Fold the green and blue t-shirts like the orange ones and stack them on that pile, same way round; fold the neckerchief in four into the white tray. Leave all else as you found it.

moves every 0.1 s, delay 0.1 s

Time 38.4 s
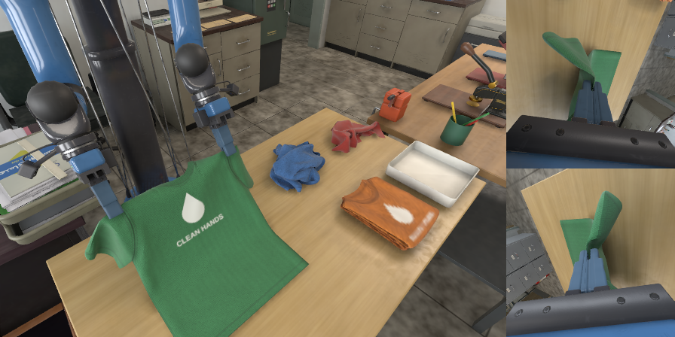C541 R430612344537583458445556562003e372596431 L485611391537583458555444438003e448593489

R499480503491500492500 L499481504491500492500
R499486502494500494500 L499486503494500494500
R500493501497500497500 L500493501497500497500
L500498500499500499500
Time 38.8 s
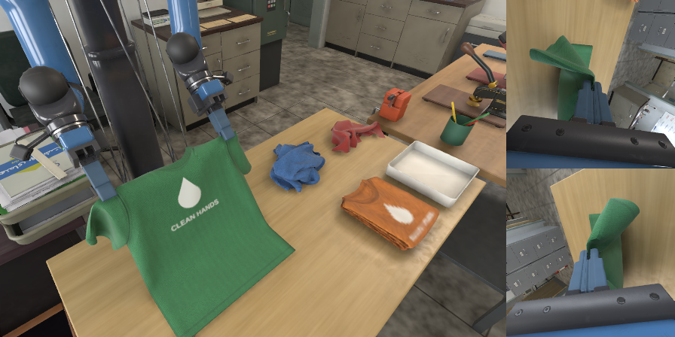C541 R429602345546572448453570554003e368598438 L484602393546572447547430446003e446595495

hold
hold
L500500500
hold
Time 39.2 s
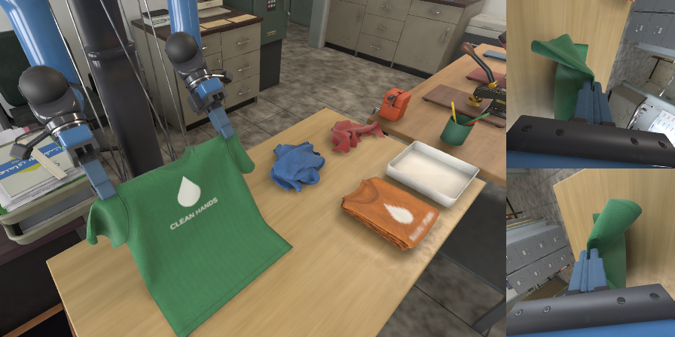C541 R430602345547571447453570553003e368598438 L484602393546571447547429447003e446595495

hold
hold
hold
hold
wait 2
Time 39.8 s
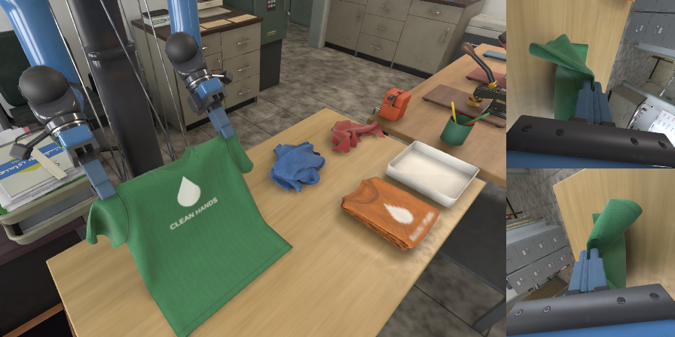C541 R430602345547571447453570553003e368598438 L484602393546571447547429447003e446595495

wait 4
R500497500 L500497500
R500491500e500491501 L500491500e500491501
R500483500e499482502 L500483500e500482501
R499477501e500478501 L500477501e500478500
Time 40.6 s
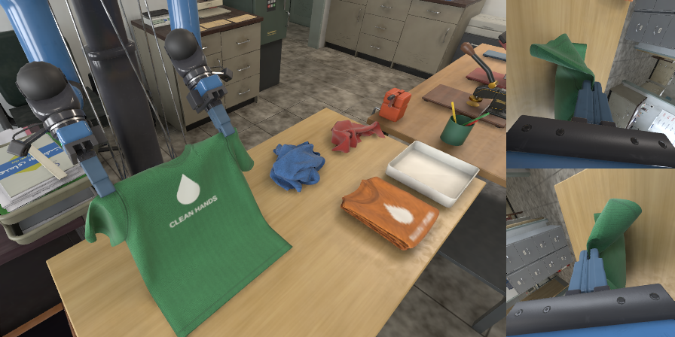C541 R430599345547571447453570553003e368596438 L484599393546571447547429447003e446594495

R499473501e501479499 L500473501e500479499
R500475500e501479499 L500475501e500479499
R500478500e500479500 L500478500e500479500
R500479500e500480501 L500479500e500479500
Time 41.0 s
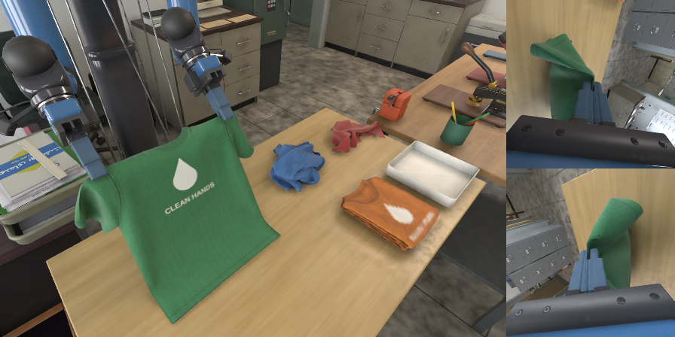C541 R430588345547571447453570553003e368587437 L484588393546571447547429447003e446584495

R500480500e499480501 L500480500e500480501
R500485500e498480503 L500485500e500481503
Re498488504 L500493501e499488503
hold
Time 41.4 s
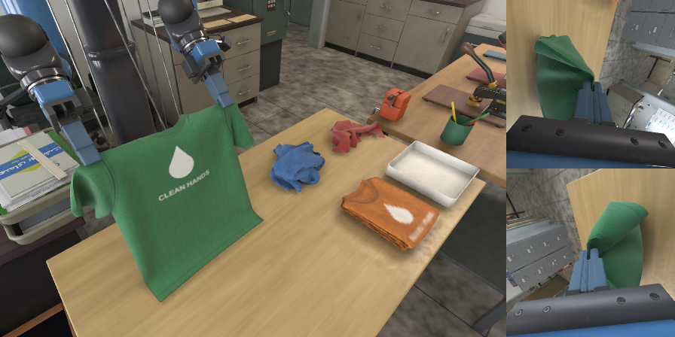C541 R430581345547571447453570553003e368577438 L484580393546571447547429447003e446575495

L500500500
hold
hold
hold
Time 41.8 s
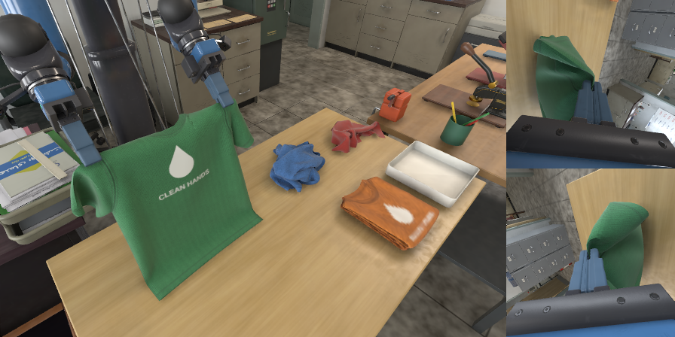C541 R430581345546571447453570554003e368577438 L485581393546571447547429447003e446574495

hold
hold
hold
R500499500
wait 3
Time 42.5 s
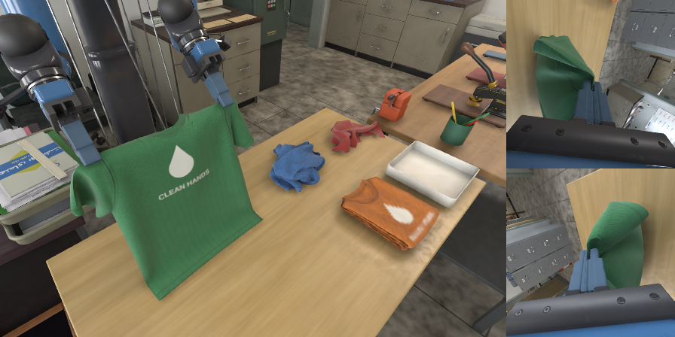C541 R430581345547571447453570553003e368577438 L484581393546571447547429447003e446574495

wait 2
R496493506496502498500 L496493506497501497500
R493486512493504495500 L493487513494502495500
R489481519491505493500 L489482519491502493500
R487479523489506492500 L487480523489503492500
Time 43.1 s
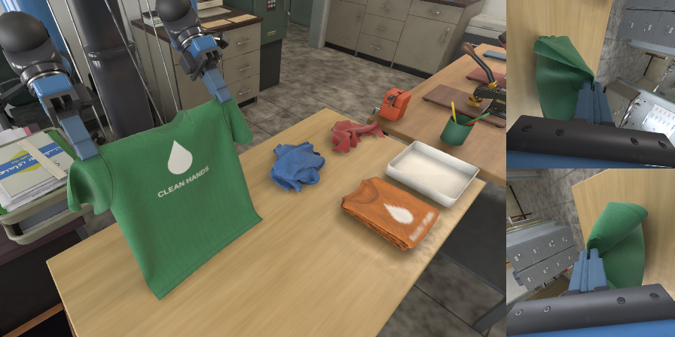C541 R428578347547567442457574551003e365577443 L483578395548567443543426449003e445575500

R486480524488506492500 L485481524489503491500
R485482523488506491500 L486483524489503491500
R485487522488507491500 L486487523489503491500
R484491522489507492500 L485491523489503491500
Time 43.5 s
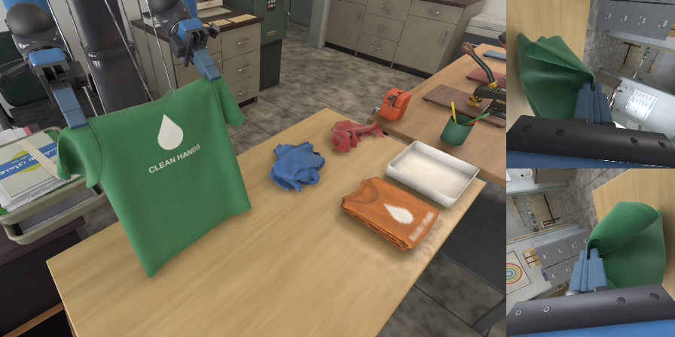C541 R421569359548547426473588539003e351576464 L476569407553548430529412462003e442578522

R483494525491505494500 L483495524491503493500
R482497528493503495500 L481498527493503495500
R480500530494503496500 L479500529494503496500
R478502530494503497500 L479501530495503497500
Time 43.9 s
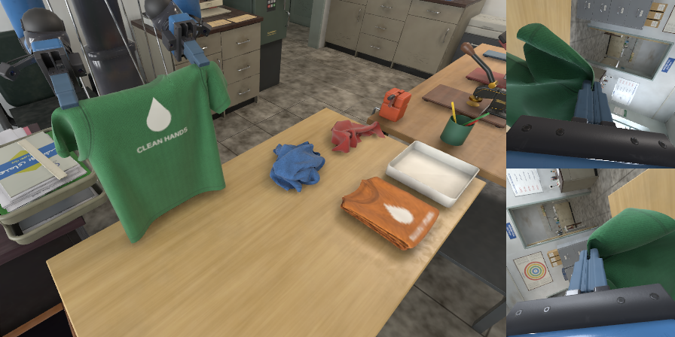C541 R415567369546535418483594530003e340571476 L469567417554534423520406472003e443576536

R480502528494503498500 L480502528496503497500
R483503524495503498500 L482502524496503497500
R487504517497503498500 L487505517497503498500
R491507510500502499500 L492507510500503499500
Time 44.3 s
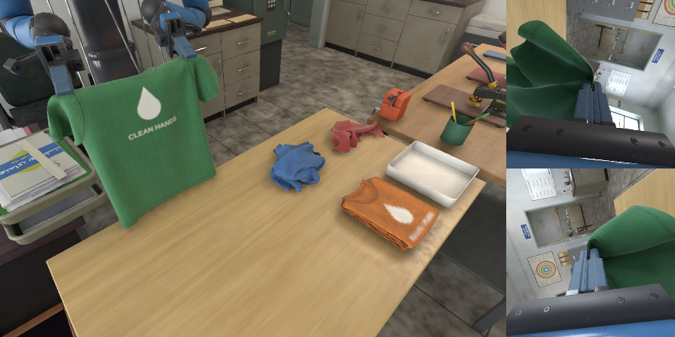C541 R406568382544526414488597523003e322561487 L460568430552526418514403478003e450572552

R494513505505502502500 L495513505505501502500
R496518503509501505500 L497518504508500505500
R498521502510500505500 L497522503509500506500
R498522503509500504500 L498522503509500506500
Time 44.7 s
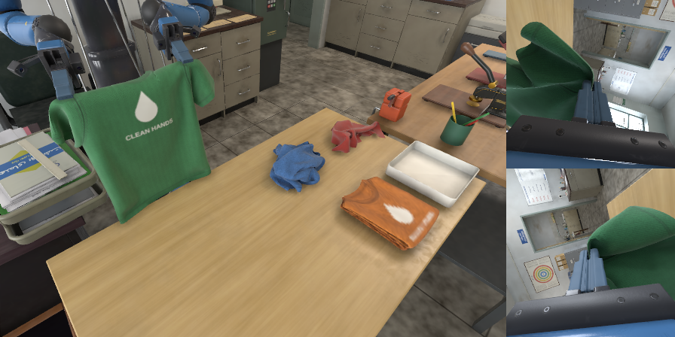C541 R403573386541533415486595529003e317558487 L458573433549532419516405472003e452570556

R498519503507500504500 L499519502507500504500
R499514502506500503500 L499515502506500503500
R500508500 L499508501
hold
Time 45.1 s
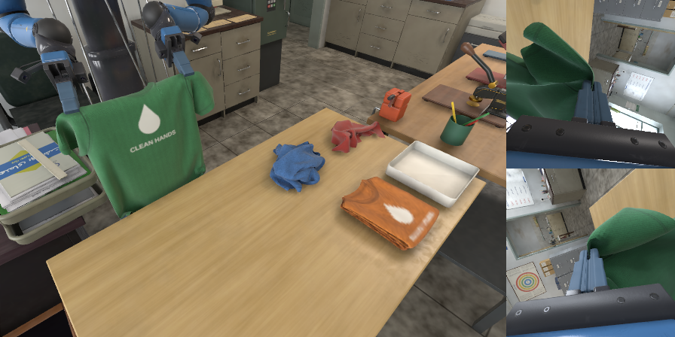C541 R402582387539544419480590540003e320559487 L457582434546544423523410462003e451571555

hold
hold
hold
hold
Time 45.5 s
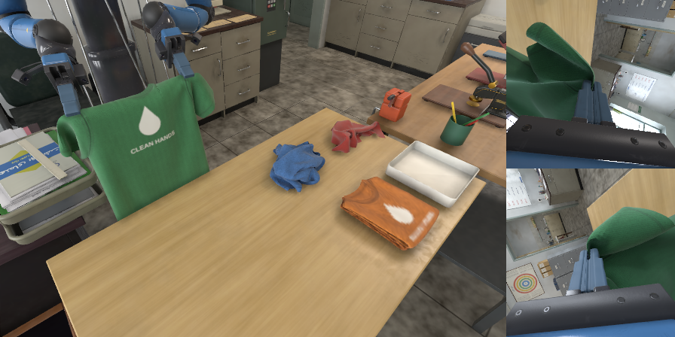C541 R402582386539545420480589540003e320560487 L457583434546545424523411461003e451571555

R500503500e500503500 L500503500e499503500
R500510500e500510500 L500510500e499510500
R500517500e500517500 L500517500e500517500
R500523500e500520500 L500523500e500520501
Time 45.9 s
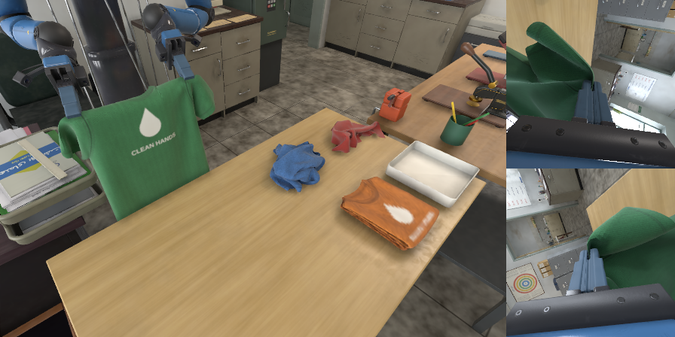C541 R402585386539545420480589540003e320562487 L457585434546545423523411461003e451573555

R500524500e500520500 L500524500e500520501
R500522500e500520500 L500522500e500520501
R500520500e500520500 L500520500e499520500
R500519500e500520500 L500519500e499520500
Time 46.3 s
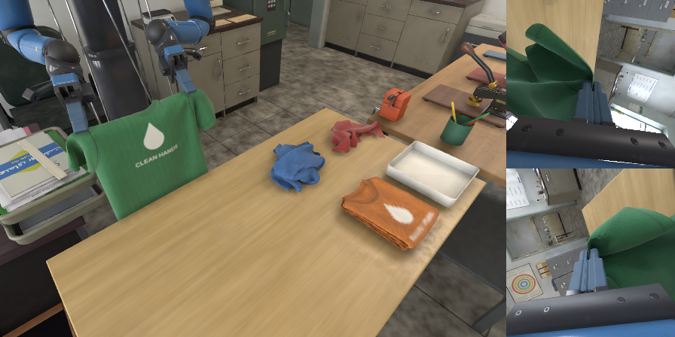C541 R402595386539545420480589540003e320571487 L457595434546545423523411461003e451582555

R500519500e500520500 L500519500e500520500
R500517500e500520500 L500518501e500520500
R500512500e500519500 L500512501e499520499
L500505500
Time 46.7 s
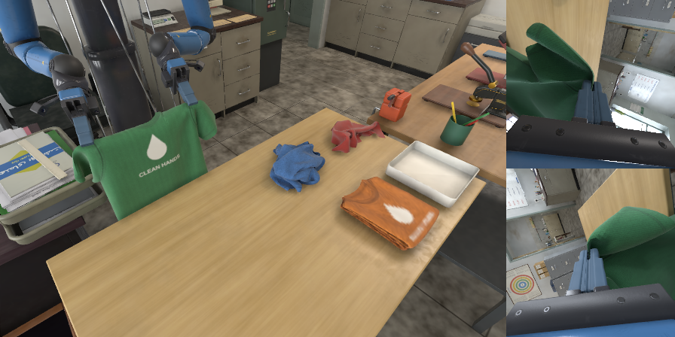C541 R402603386539545420480589540003e320579487 L457604434546545423523411461003e451591555

hold
hold
R499501500
hold
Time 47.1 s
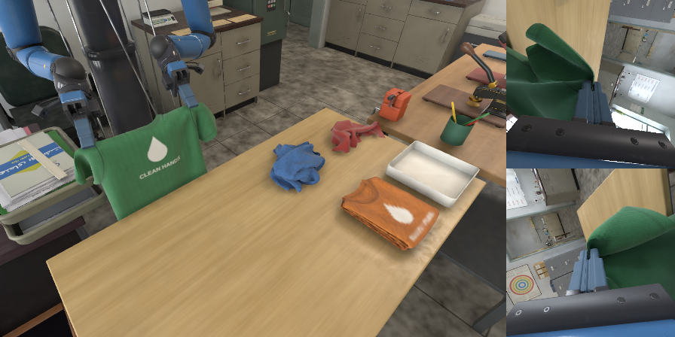C541 R402605386539545420480589540003e320582487 L457605434546545423523411461003e451593555

B501500500
B505500500
B512500500
B520500500
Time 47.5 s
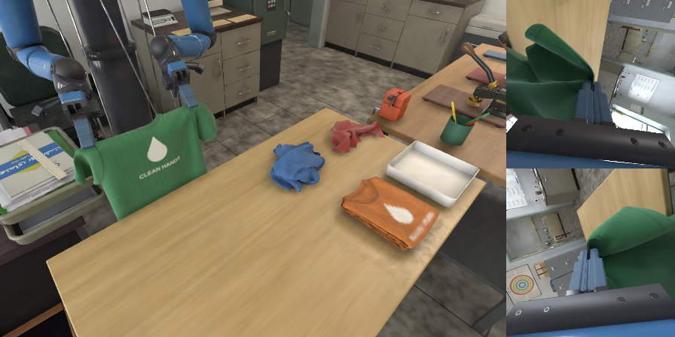C541 R402605386539545420480589540003e321582487 L457605434546545423523411462003e452593554

B527500500
B532500500
R502501498 B537500500
B540500500
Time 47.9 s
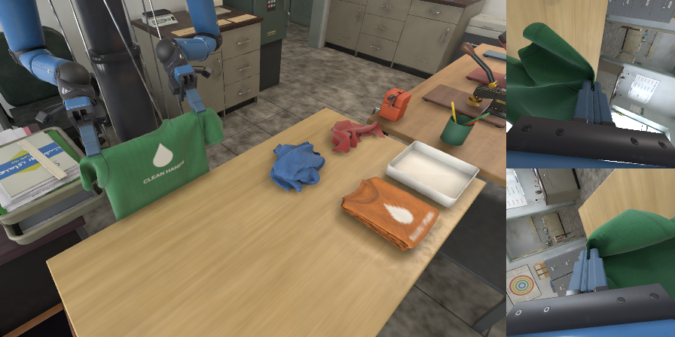C541 R410605378539545420480589540003e328582478 L465605425546545423523411461003e459593546

B541500500
B541500500
B540500500
B537500500
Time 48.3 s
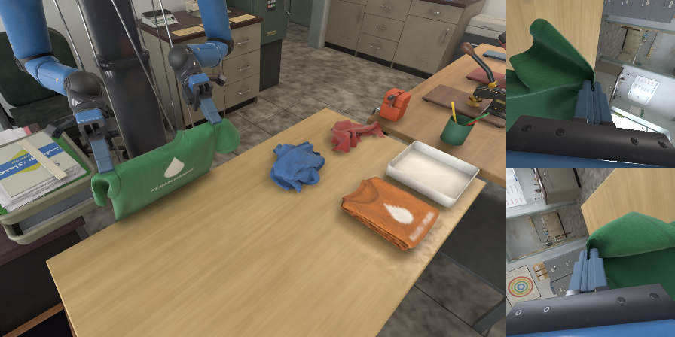C541 R422605364539545420480589540003e340582464 L477605411546545423523411461003e471593532

B533500500
B527500500
L499499502500500500500 B520500500
B513500500
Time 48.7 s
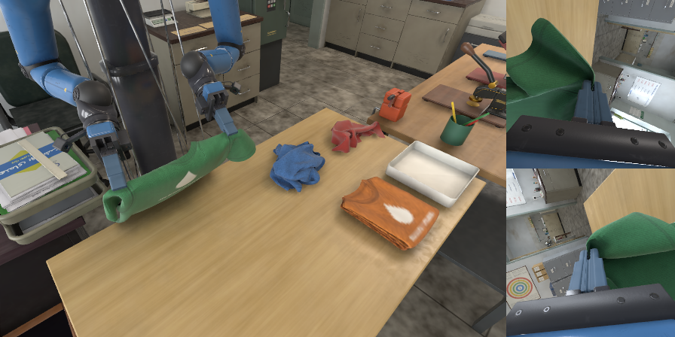C541 R433605351539545420480589541003e351582452 L488605399546545424523411461003e482593519

hold
hold
hold
L499499501
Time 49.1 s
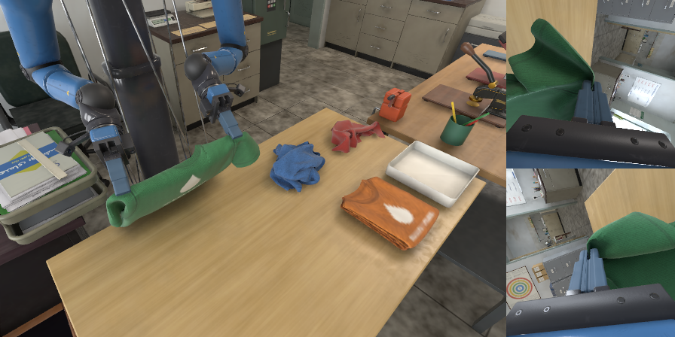C541 R434605350539545420480589540003e352582451 L489605398546545424523411461003e483593518

hold
hold
hold
hold
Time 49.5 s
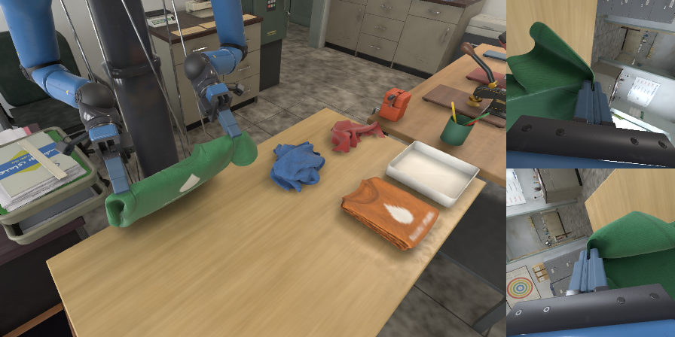C541 R434605350539545420480589540003e352582451 L489605398546545424523411461003e483593518

hold
R500500500 L500500500
R504506495503499502500 L504505496503499502500
R508512490507497505500 L509512491507498505500
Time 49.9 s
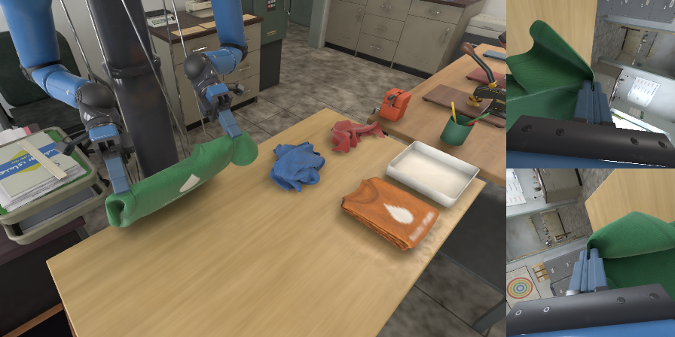C541 R434605350539545420480589540003e352582451 L489605398546545424523411461003e483593518

R512518486510495507500 L513518486510497507500
R515521484512494508500 L515521484511496508500
R515522484513494508500 L516522485512496509500
R514522485513494508500 L515522486512496509500
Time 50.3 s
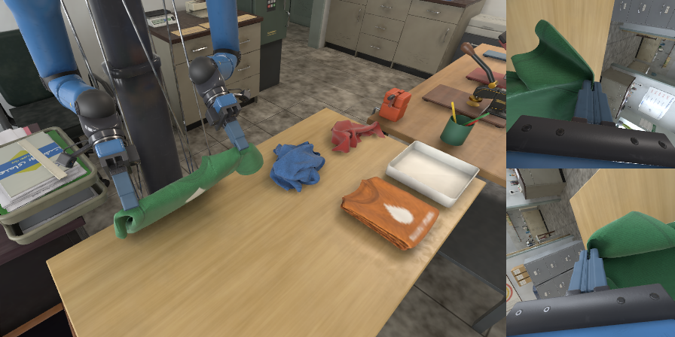C541 R439612344539559429469581550003e365590447 L494612392544559432533419451003e476597509

R514523486513493508500 L514522486512495509500
R513523487513493509500 L513522486512495509500
R512522487513494509500 L513522487513496509500
R512522487513495508500 L513522488513496509500
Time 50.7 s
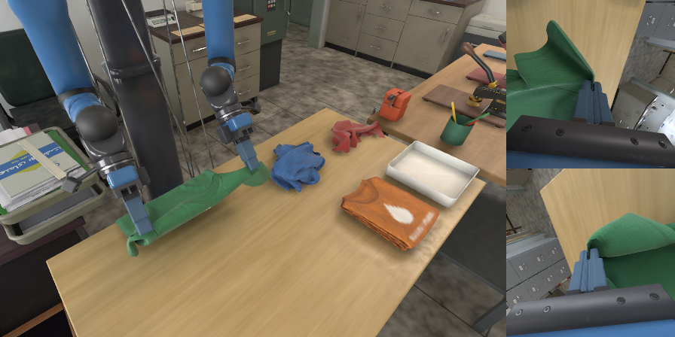C541 R445622338537576446454565561003e379597433 L500622386539576448547435441003e473600493

R512523487512495508500 L512522488512496509500
R512523488512495509500 L511523488511497509500
R510523488511497509500 L511523488511498509500
R510523488511499509500 L510524489511500509500
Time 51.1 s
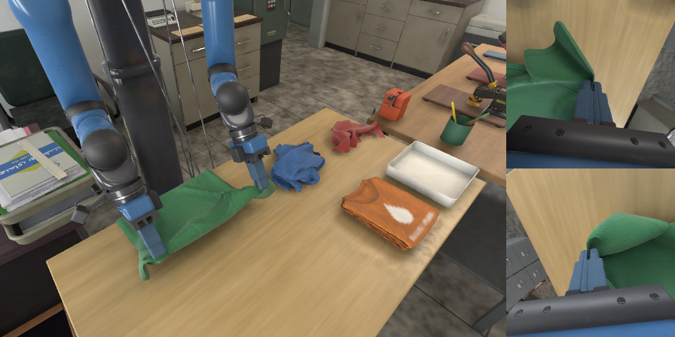C541 R450633332530589465442546567003e390600417 L505633380530589465558454433003e475600477

R510524489511500509500 L510524489510500509500
R509524489510501510500 L510524489510500509500
R509524489510500510500 L509524490511500509500
R508522490510500509500 L508522491510500509500
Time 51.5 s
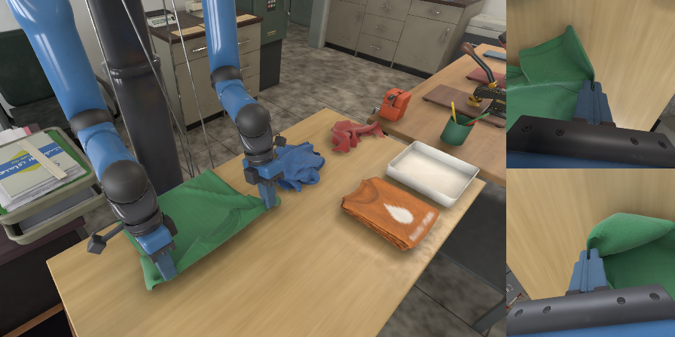C541 R455644327517597481437526573003e400599403 L510644375517597480563474427003e479597463

R507519492510500508500 L507519492510500509500
R506516493509500508500 L507516493509500508500
R506513494508500508500 L506513494508500507500
R505512494508500507500 L505512494508500507500
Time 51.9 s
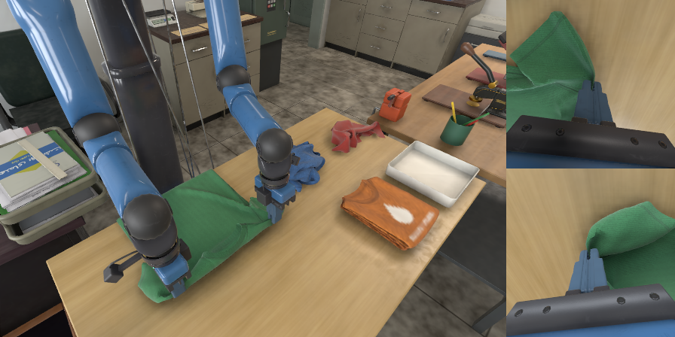C541 R458653323504600496434505575003e409595390 L513653371504600496566494425003e486592449

R504510495507500506500 L505510495507500506500
R503508496506500505500 L503508496506500506500
R502505498505500504500 L502506497505500505500
R501503499503500503500 L502503499503500503500
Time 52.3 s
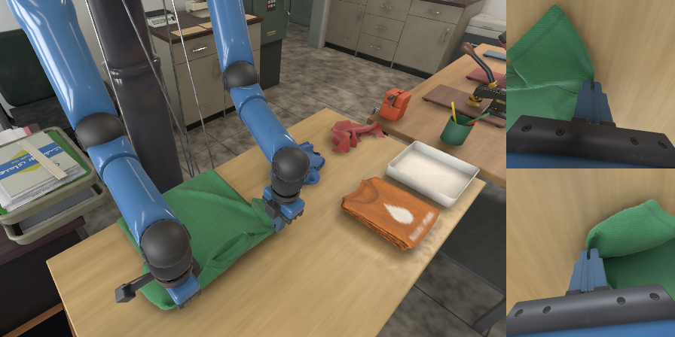C541 R460658321494600507435491575003e417590381 L515658369494600507565509425003e491585438

R501501499502500502500 L501501500502500501500
hold
hold
hold
